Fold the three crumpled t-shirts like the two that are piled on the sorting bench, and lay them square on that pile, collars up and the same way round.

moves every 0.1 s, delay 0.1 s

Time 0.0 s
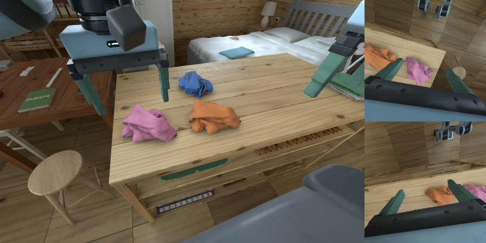C546 R574539309500600500406500467110e633505265 L478545304500600500406500467110e414516268 E481546

hold
E490499
E465496
E432493
E403490
E390488
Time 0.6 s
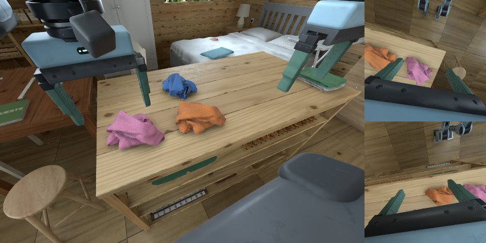C544 R554539323500600500416500446110e622505293 L462545297500600500416500447110e408516248 E468544

E397489
E422491
hold
hold
hold
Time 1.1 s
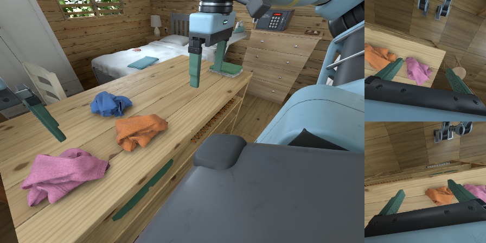C542 R515540336500600500442500418110e589506334 L439546276500600500442500418110e408517211 E445542

hold
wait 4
B500498500
B500496500
B500494500
B500493500
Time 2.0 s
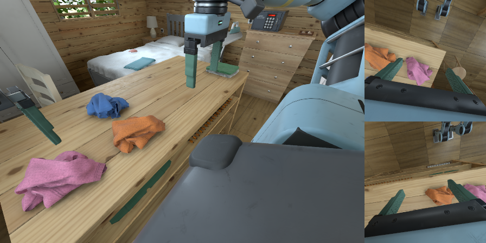C542 R514540336500600500443500418110e589506335 L439546276500600500443500418110e409517210 E445542

B500491499
B501488499
B501486499
B501485500
B500483499
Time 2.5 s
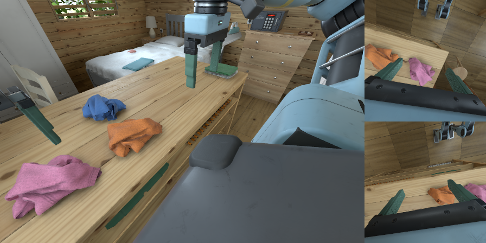C542 R514540336500600500443500418110e589506336 L439546276500600500443500418110e409517211 E445542

B500481499
B501479499
B501477499
B501476499
B501475499
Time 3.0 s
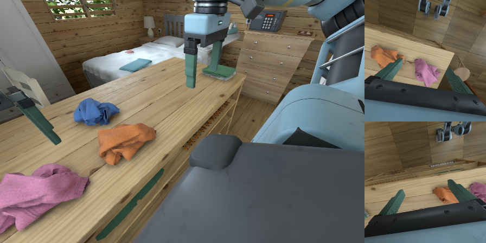C542 R514540336500600500443500418110e589506336 L439546276500600500443500418110e409517211 E445542

B501473499
B501471499
B501470499
B501469499
B501467498
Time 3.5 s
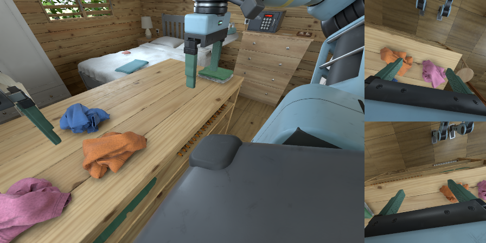C542 R514540336500600500443500418110e589506336 L439546276500600500443500418110e409517211 E445542

B501466498
B501465498
B501464499
B501463499
B501462499
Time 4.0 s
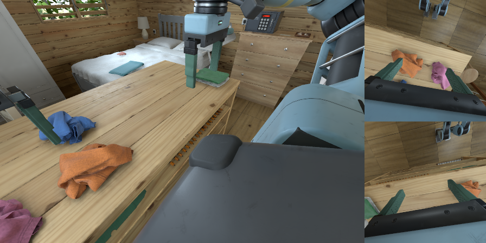C542 R514540336500600500443500418110e590506337 L439546276500600500443500418110e409517212 E445542

B501461498
B501460498
B501460498
B502460498
B502459498
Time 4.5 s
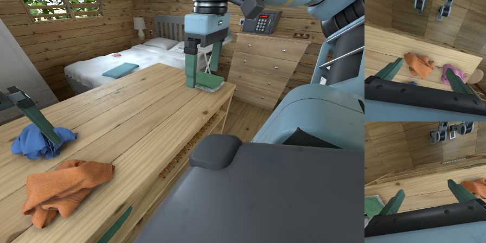C542 R514540336500600500443500418110e590506337 L439546276500600500443500418110e409517212 E445542

B501459498
B501459499
B501459499
B501459498
B501459498
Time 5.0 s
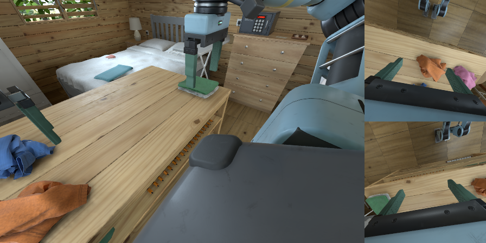C542 R514540336500600500443500418110e590506337 L439546276500600500443500418110e409517212 E445542

B502459498
B502460498
B501460498
B501460498
B501461499
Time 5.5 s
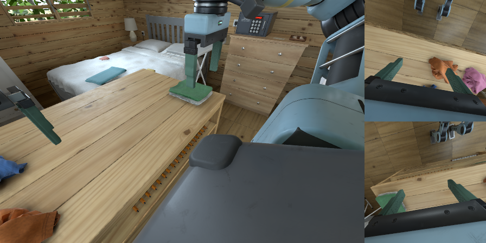C542 R514540336500600500443500418110e590506337 L439546276500600500443500418110e410517212 E445542

B501462499
B501463498
B501463498
B502464498
B502465499
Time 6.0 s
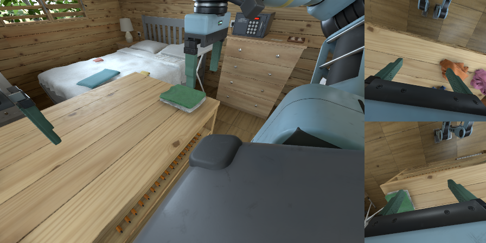C542 R514540336500600500443500418110e590506337 L439546276500600500443500418110e409517212 E445542

B501467499
B501468499
B501469498
B501470498
B501472499
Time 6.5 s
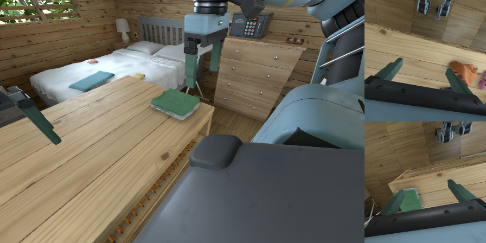C542 R514540336500600500443500418110e589506336 L439546276500600500443500418110e409517211 E445542

B501473499
B500475499
B500476499
B501478499
B501480499
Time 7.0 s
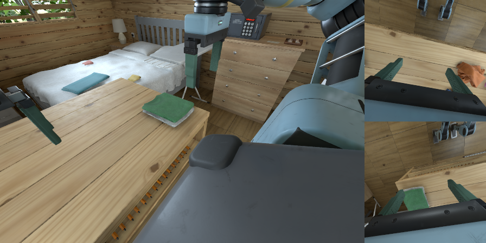C542 R514540336500600500443500418110e589506336 L439546276500600500443500418110e409517211 E445542

B501482499
B501484500
B500485500
B500487499
B500489499
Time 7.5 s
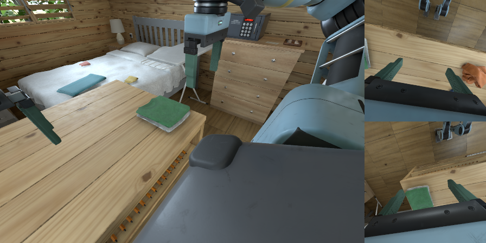C542 R514540336500600500443500418110e589506335 L439546276500600500443500418110e409517211 E445542

B500491500
B500493500
B501495500
hold
hold
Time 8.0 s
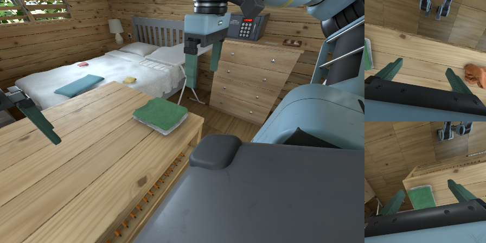C542 R514540336500600500443500418110e588506335 L439546276500600500443500418110e408517210 E445542

hold
hold
hold
hold
hold
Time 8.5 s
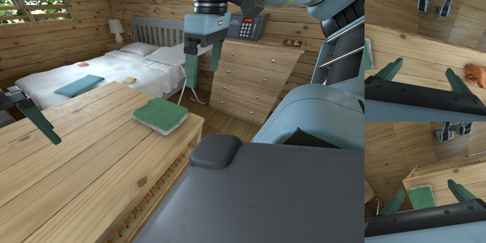C542 R514540336500600500443500418110e588506335 L439546276500600500443500418110e408517210 E445542

hold
E503500
E517501
E542502
E573503
E603503
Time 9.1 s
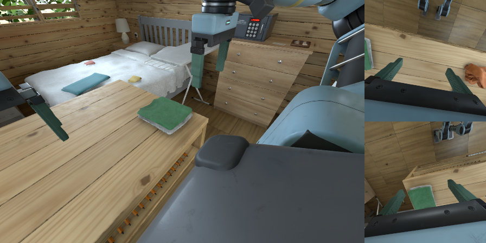C542 R525540334500600500435500424110e598506326 L444546282500600500435500424110e407517219 E451542

E629504
E649505
E661505
E664505
E659505
